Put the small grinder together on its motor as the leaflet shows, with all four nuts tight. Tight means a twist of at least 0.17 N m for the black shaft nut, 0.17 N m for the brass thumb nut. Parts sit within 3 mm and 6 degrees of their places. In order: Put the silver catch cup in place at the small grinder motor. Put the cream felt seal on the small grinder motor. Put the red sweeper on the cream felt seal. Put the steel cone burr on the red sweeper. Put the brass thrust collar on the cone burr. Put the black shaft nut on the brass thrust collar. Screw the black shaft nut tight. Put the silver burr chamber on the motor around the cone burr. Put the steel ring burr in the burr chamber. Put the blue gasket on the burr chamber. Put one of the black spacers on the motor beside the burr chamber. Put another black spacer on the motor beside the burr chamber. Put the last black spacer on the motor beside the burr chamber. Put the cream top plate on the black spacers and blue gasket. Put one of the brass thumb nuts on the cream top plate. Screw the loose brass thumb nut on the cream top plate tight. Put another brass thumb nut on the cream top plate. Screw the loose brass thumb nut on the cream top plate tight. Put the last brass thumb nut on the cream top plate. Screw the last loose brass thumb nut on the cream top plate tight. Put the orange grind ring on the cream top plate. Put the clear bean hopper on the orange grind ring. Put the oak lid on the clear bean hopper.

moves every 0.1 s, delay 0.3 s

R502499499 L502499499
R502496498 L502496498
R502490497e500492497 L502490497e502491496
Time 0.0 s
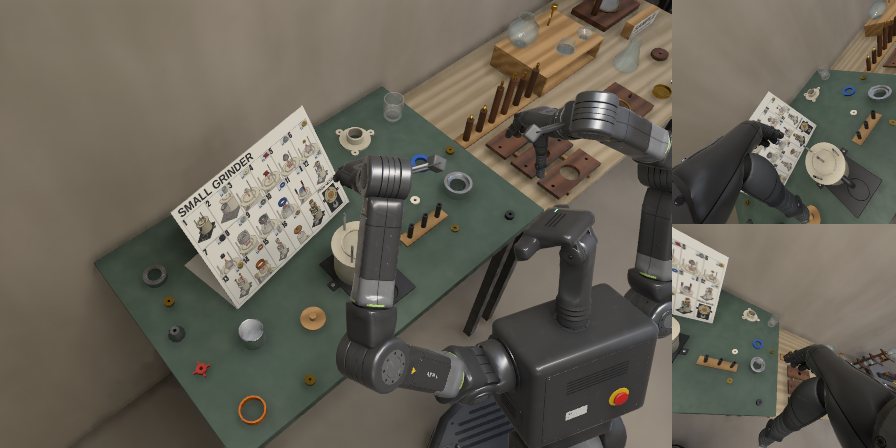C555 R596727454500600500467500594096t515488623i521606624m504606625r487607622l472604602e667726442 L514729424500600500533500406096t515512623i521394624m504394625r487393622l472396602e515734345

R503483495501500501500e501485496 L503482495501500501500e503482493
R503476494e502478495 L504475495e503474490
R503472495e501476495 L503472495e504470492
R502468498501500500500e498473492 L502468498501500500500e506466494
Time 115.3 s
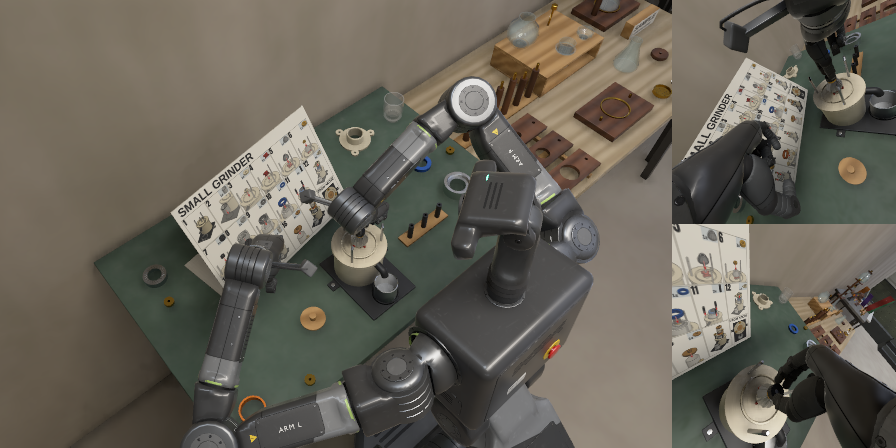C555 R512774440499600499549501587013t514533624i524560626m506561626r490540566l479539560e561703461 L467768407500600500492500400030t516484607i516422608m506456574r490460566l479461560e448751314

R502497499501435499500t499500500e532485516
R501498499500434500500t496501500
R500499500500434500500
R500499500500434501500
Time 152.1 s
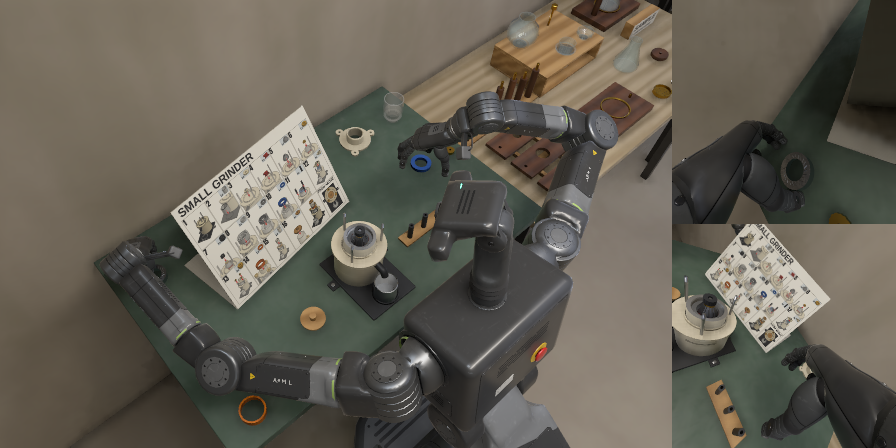C555 R551768479500600499406500534087t515496624i524597625m506597625r490540566l478539559e645750486 L386807433500600500525500403073t515497624i523409625m506409625r490460566l479461560e445774358

L501502500
hold
hold
L501499499
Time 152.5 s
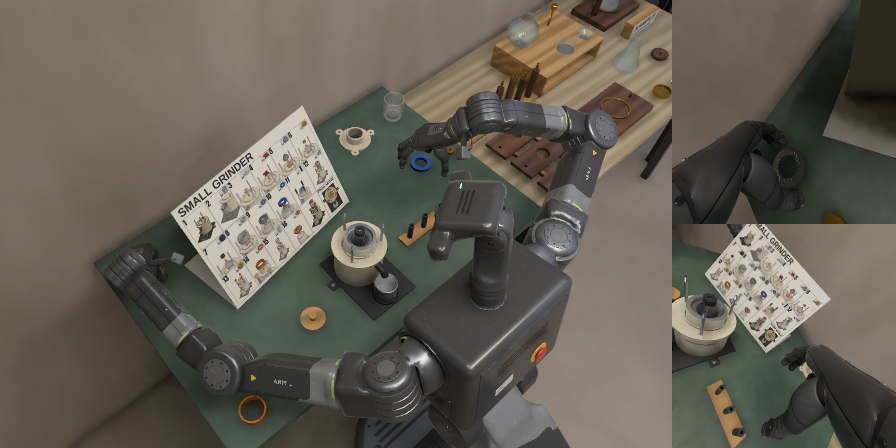C555 R551768479500600499406500534087t515496624i524597625m506597625r490540566l478539559e645751486 L386813433500600500525500403073t515497624i523409625m506409625r490460566l479461560e446777358

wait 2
Lt500495500i500505500m500505500
hold
Li500505500m500505500
Lt500496500i500505500m500505500
Lt500496500i500505500m500505500
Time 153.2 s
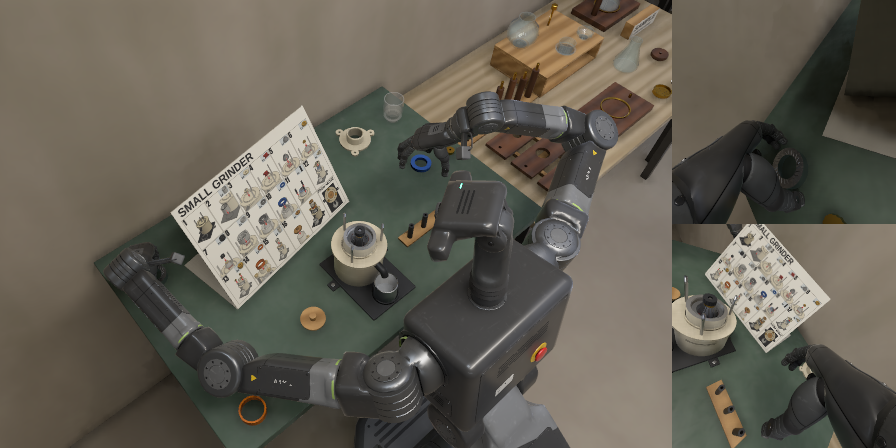C555 R551768479500600499406500534087t515496624i524597625m506597625r490540566l478539559e645751486 L386814433500600500525500403071t515497624i523410625m506410625r490460566l479461560e446777358

Lt500496500i500505500m500505500
Lt500496500i500505500m500505500
Lt500496500i500505500m500505500
Lt500501500i500505500m500500499
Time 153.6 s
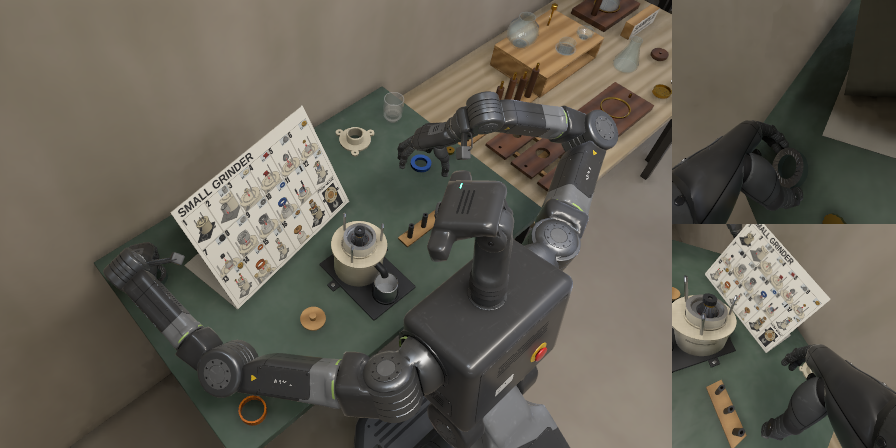C555 R551768479500600499406500534087t515496624i524597625m506597625r490540566l478539559e645751486 L386814433500600500525500403059t515491624i523417625m506417625r490460566l479461560e446777358

Lt500495500i500502500m500502499
Lt500485498i500505499m500506498r500500498l500500498
Lt501476497i499509499m500510498r500500497l501500497
Lt501476496i499510499m500511498
Lt502476496i499512498m500513497r500500497l501499497
Lr500500497
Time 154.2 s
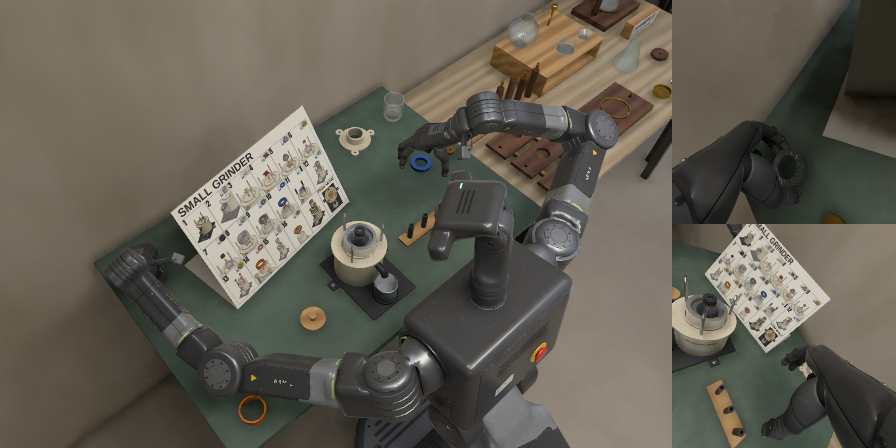C555 R551768479500600499406500534087t515496624i524597625m506597625r490540566l478539559e645751486 L386814433500600500525500403052t515489624i524422625m506421625r490460566l479461559e446777358

Ll500500498
Lr500500497l500500498
L502497499
L504489497t502476496r500499497l500499498
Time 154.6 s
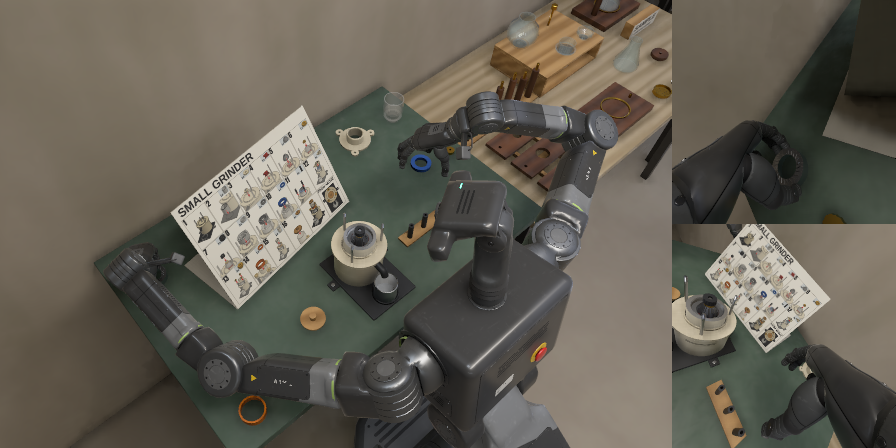C555 R551768479500600499406500534087t515496624i524597625m506597625r490540566l478539559e645751486 L386814433500600500525500403050t515487624i524422625m506421625r490460561l479460555e446777358

L509479493
L520470484501501500500e494499470
R501499499 L532468475r499499499l500499498
L539467470
L541465469500501499500
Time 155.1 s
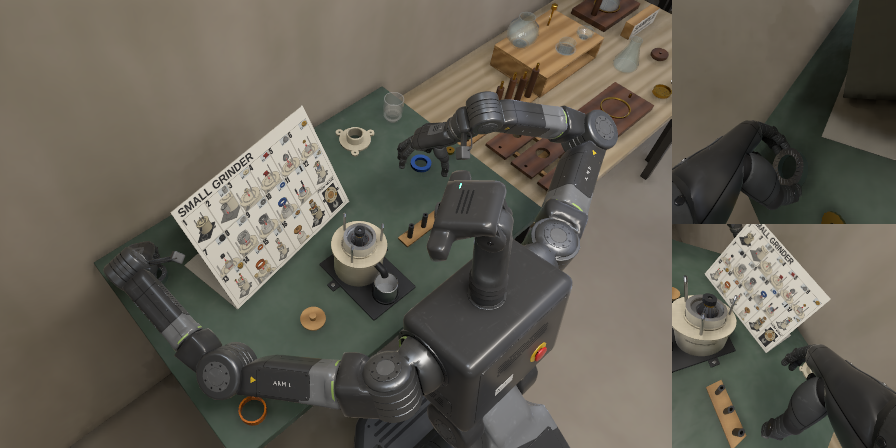C555 R551768479500600499406500534087t515496624i524597625m506597625r490540566l478539559e645751486 L387812432500600500525500403050t515487624i524422625m506421625r490459558l479459553e446777355

L541465469r500499499
L542465469500502499500
L544467470
L546470471
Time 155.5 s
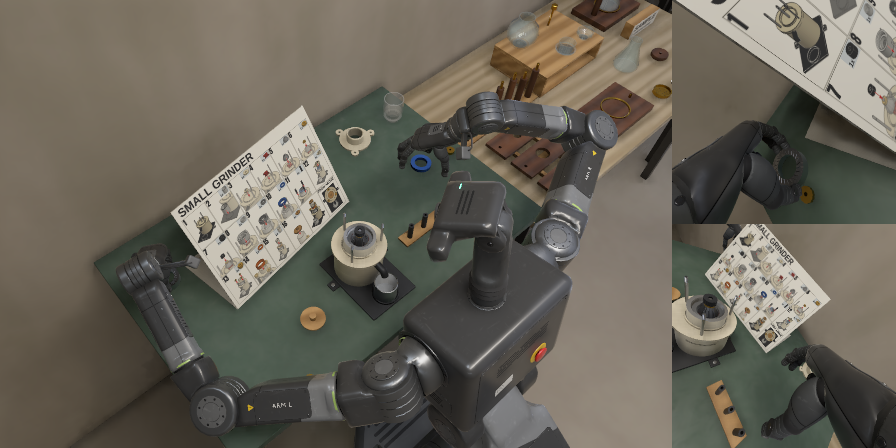C555 R551768479500600499406500534087t515496624i524597625m506597625r490540566l478539559e645751486 L400798422499600500524501403050t516487624i524422625m506421625r490458557l478458551e444777338

L550475475499501499500
L554480481499502499500
L558483486
L559484489500502499500e504488482
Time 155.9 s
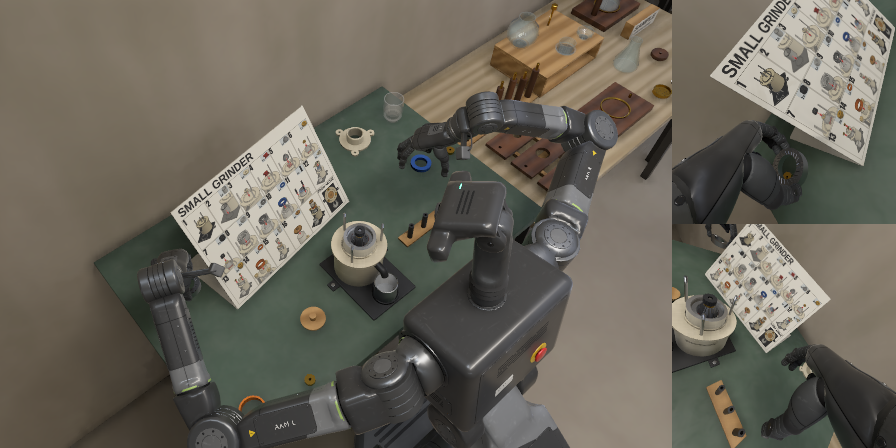C555 R551768479500600499406500534087t515496624i524597625m506597625r490540566l478539559e645751487 L417786410499600500522501403050t516487624i524422625m506421625r490458556l478458551e446774322

L559484492
L559484496500502499500
L559484505500502499500
L557484513
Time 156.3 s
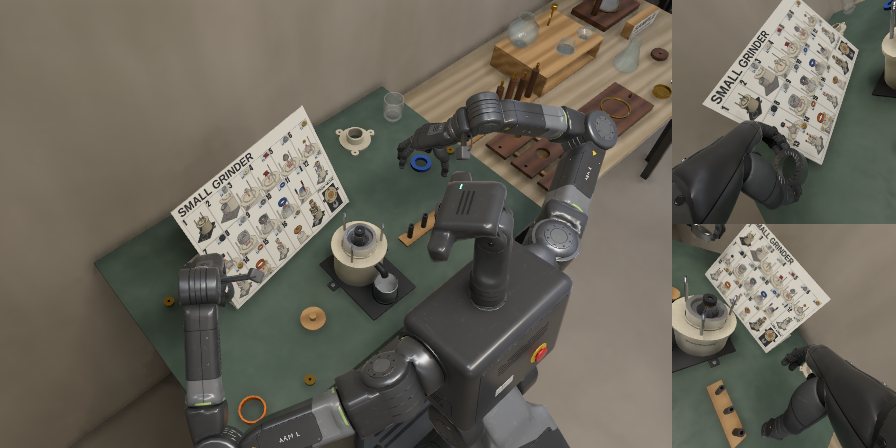C555 R551768479500600499406500534087t515496624i524597625m506597625r490540566l478539559e645751487 L438780404499600500520500402050t516487624i524422625m506421625r490458556l478458551e448770313

L556484519500502499500
L556485520500502500500
L555485521500502500500
L554485523e493479557
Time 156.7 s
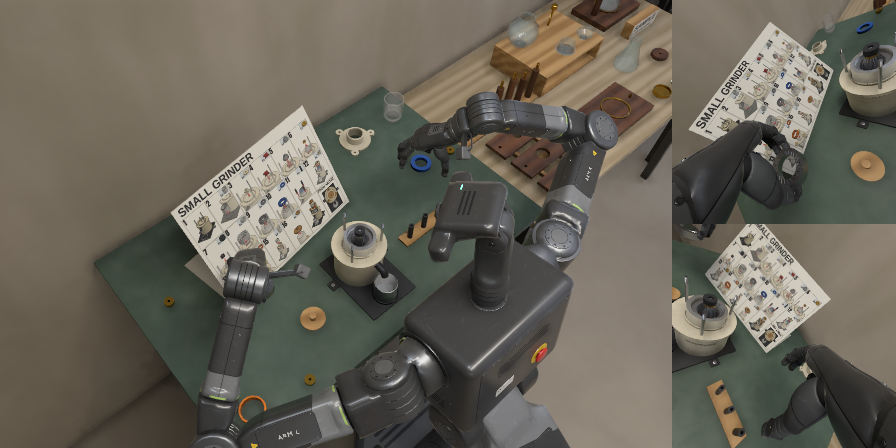C555 R551768479500600499406500534087t515496624i524597625m506597625r490540566l478539559e645751487 L461775405500600500518500402050t516487624i524422625m506421625r490458556l478458551e446769319

L551486528500502499500e498468555
L549487532e503465556
L547488537e508466558
L545490539501501500500e513467555
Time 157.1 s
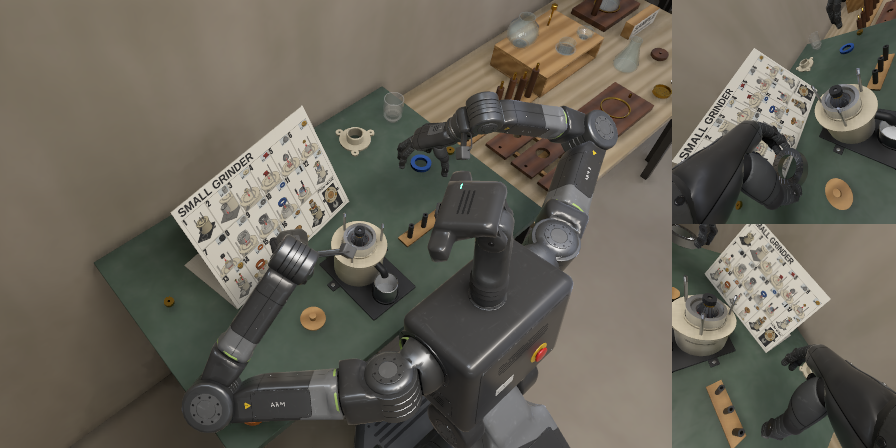C555 R551769479500600499406500534087t515496624i524597625m506597625r490540566l478539559e645751487 L482770413500600500516500401050t516487624i524422625m506421625r490458556l478458551e442766342

L542493540
L538497538501501500500
L528507529
L516516517
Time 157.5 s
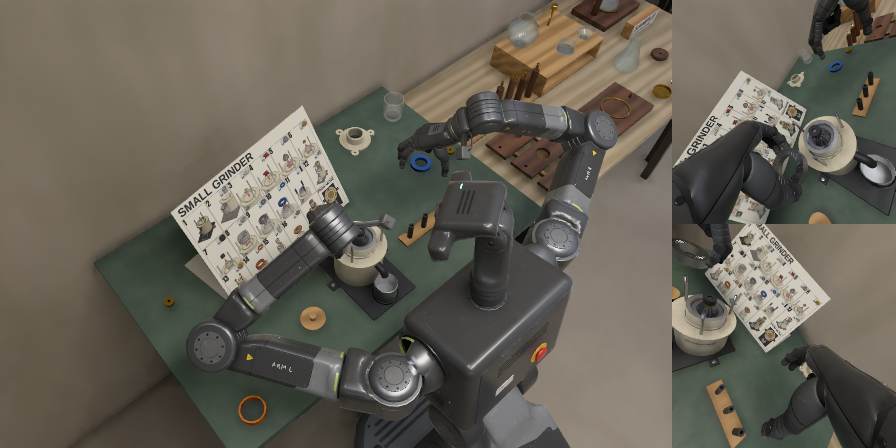C555 R551769479500600499406500534087t515496624i524597625m506597625r490540566l478539559e645751487 L500766427500600499514499401050t516487624i524422625m506421625r490458556l478458551e445752364

L505515506
L501508500
L500502498501501500500
hold
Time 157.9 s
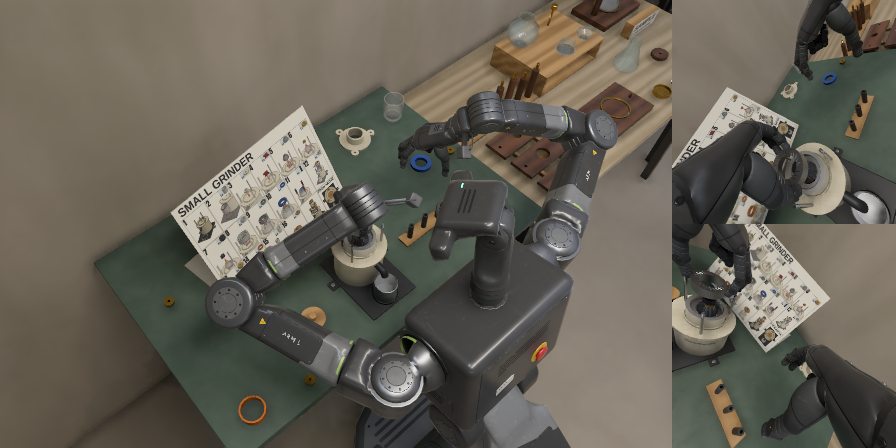C555 R551769479500600499406500534087t515496624i524597625m506597625r490540566l478539559e645751487 L512768440499600499514499401050t516487624i524422625m506421625r490458556l478458551e451750379

L500499499
hold
hold
hold
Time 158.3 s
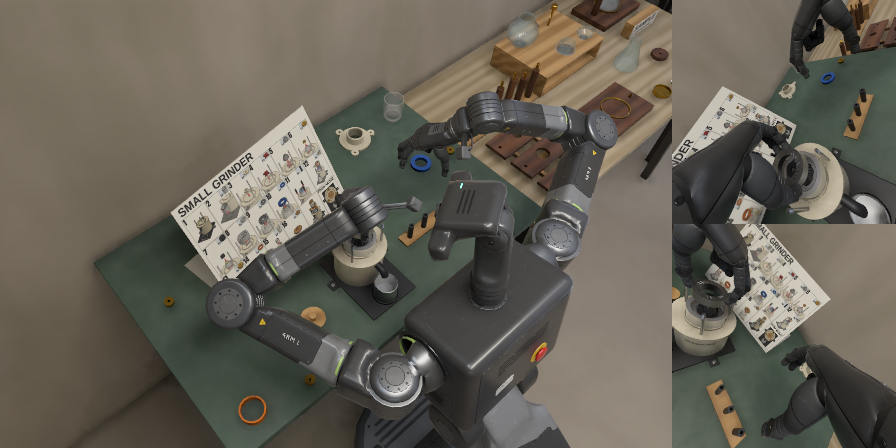C555 R551768479500600499406500534087t515496624i524597625m506597625r490540566l478539559e645751487 L512771440500600500513500401050t516487624i524422625m506421625r490458556l478458551e451751379

hold
hold
L499498497
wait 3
L499500498
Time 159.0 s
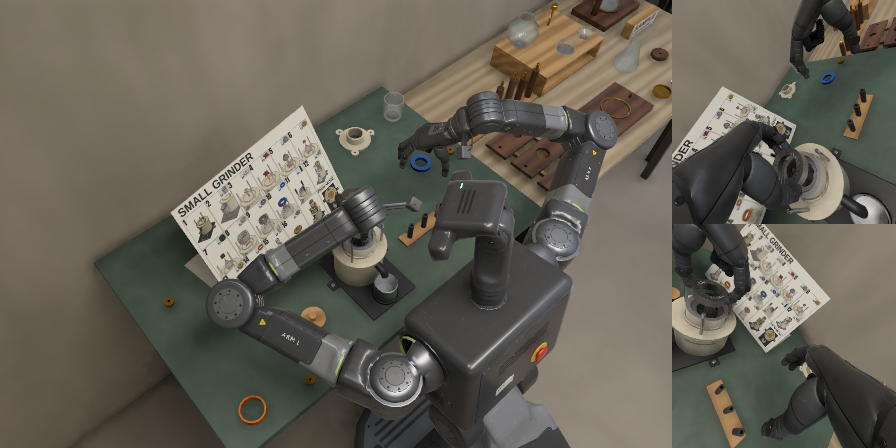C555 R551769479500600499406500534087t515496624i524597625m506597625r490540566l478539559e645751487 L512771440500600500513500401050t516487624i524422625m506421625r490458556l478458551e451752379

L499502498499500501500
L499504498
L499506498
L500510498
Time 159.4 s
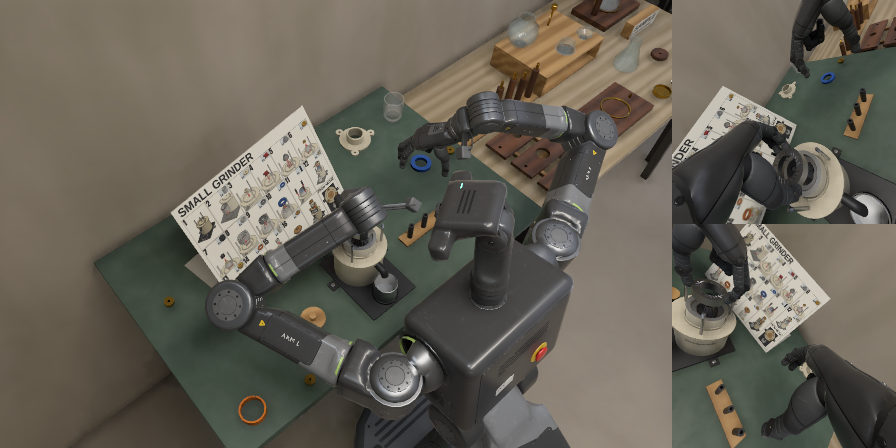C555 R551769479500600499406500534087t515496624i524597625m506597625r490540566l478539559e645751487 L512771440500600500513500401050t516487624i524422625m506421625r490458556l478458551e451752379

L500514499
L500515499
L499514499
L500509498
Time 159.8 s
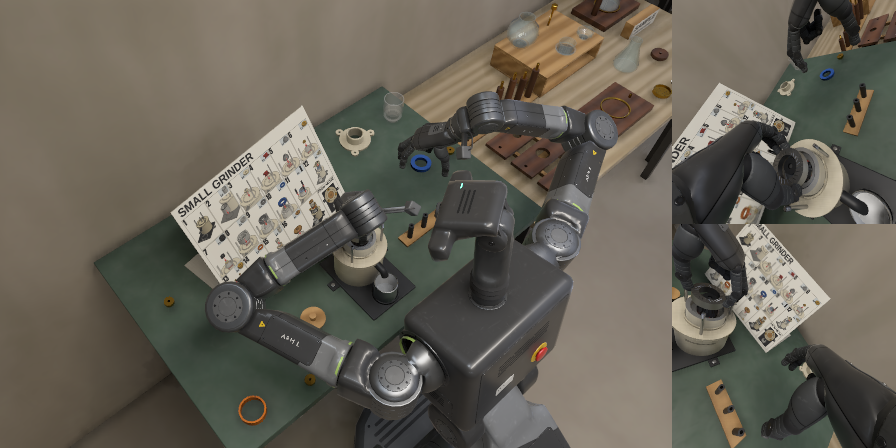C555 R551769479500600499406500534087t515496624i524597625m506597625r490540566l478539559e645751487 L512774439499600499513499401050t516487624i524422625m506421625r490458556l478458551e451753378

L500504498
L500501498
hold
hold
